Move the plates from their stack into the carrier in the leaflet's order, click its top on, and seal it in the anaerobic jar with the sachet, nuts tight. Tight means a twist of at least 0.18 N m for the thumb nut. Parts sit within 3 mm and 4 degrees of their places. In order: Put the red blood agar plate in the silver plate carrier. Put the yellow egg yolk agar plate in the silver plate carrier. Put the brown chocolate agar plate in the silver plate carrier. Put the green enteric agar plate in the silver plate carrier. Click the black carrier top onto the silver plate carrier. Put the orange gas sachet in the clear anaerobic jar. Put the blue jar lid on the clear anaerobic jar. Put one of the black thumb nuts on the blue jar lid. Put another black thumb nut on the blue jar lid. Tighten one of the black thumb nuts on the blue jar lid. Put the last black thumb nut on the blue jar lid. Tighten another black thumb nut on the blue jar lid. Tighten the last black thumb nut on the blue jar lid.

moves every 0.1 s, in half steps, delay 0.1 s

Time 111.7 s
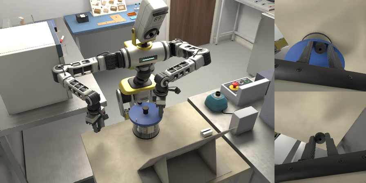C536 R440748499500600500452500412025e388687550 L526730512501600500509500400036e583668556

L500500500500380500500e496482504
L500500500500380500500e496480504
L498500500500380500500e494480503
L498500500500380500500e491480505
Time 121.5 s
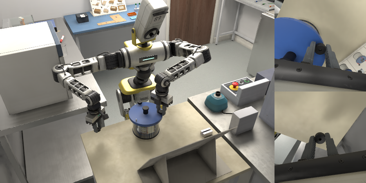C536 R440748500500600500452500412025e388686550 L527731512500600500560500420025e583667556

L496500500500618500500e502518496
L496500500500618500500e502516496
L496500500500618500500e502516496
L496500500502620500500e502516496
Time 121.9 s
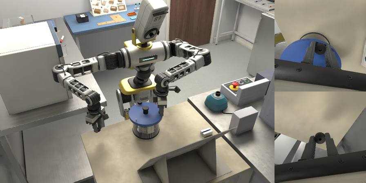C536 R440748499500600500452500412025e388687550 L527731512501600500478500403025e584671555

L496500502502620502500e502514496
L496500502500618502500e502512498
L498500502500618500500e502514498
L498500500500618500500e500514498
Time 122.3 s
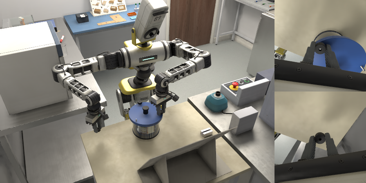C536 R440748500500600500452500412025e388687550 L526731512501600500411500455024e585674555

L498502500500620500500e500512498
L498502500500612500500e500510498
L498502500500572500500
L498500500500528500500
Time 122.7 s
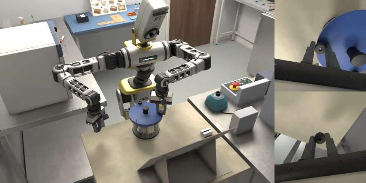C536 R440748499500600500452500412025e388687550 L527731512500600499403500526025e585676554

L498500500500506500494
hold
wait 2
L498500500500526500500
L498500500500550500500
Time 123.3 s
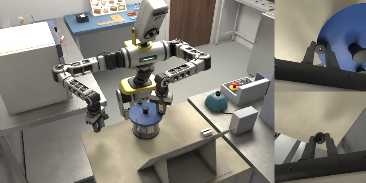C536 R440748500500600500452500412025e388687550 L527731512500600499405501530025e585676554

L498500502500538500500
L498500502
hold
hold
